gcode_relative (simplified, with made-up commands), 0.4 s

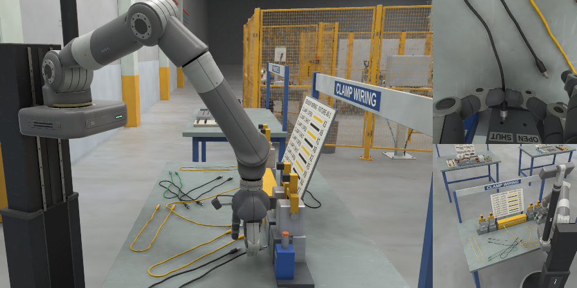R 642 -11 893, 0 0 -100, -43 90 0, 0, tips 0 -13 158, 30 100 174, 0 8 160, -30 103 173. Base. Camera 933 -948 1409, -37 90 -22, 92 38 0

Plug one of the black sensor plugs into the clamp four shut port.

G91 G1 X7.7 Y1.8 Z-2.4 A0.0 B0.0 C0.0 S0.5
M100 (thumb) 0.0 2.5 -0.9
M100 (index) 0.0 -1.6 0.4
M100 (middle) 0.0 -3.9 -2.2
M100 (ring) 0.0 -1.6 0.6
